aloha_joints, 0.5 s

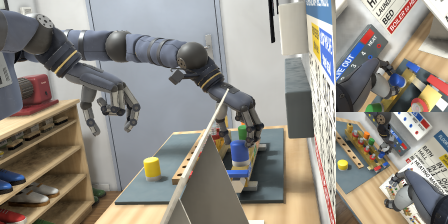R joints 118 66 -118 134 -117 60 -116, 458 -216 214, 1 0 -100, 98 20 1, 46, tips 15 16 124, 24 77 125, 6 77 125, -10 40 66, -21 39 59. L joints 81 4 -91 52 67 -49 26, 701 -54 113, 2 2 -100, -87 50 0, 40, tips 15 -18 124, 24 -73 125, 7 -74 125, -10 -43 56, -22 -42 51. Torso joints 755. Base. Camera 688 -990 399, -15 97 -21, 98 12 -14
[1.418, 0.062, -1.586, 0.908, 1.173, -0.862, 0.449, 0.41, 0.015, -0.018, 0.124, 0.024, -0.073, 0.125, 0.007, -0.074, 0.125, -0.010, -0.043, 0.056, -0.022, -0.042, 0.051, 2.059, 1.154, -2.067, 2.332, -2.049, 1.055, -2.019, 0.48, 0.015, 0.016, 0.124, 0.024, 0.077, 0.125, 0.006, 0.077, 0.125, -0.010, 0.040, 0.066, -0.021, 0.039, 0.059, 0.755, 0.000, 0.000, 0.000]

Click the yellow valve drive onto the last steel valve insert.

[1.491, 0.290, -1.612, 1.410, 1.070, -0.997, 0.744, 0.54, 0.015, -0.013, 0.124, 0.024, -0.080, 0.125, 0.007, -0.079, 0.125, -0.010, -0.042, 0.064, -0.021, -0.039, 0.058, 2.058, 1.154, -2.068, 2.331, -2.049, 1.054, -2.020, 0.47, 0.014, 0.016, 0.124, 0.024, 0.076, 0.125, 0.006, 0.076, 0.125, -0.010, 0.040, 0.066, -0.021, 0.039, 0.059, 0.755, 0.000, 0.000, 0.000]
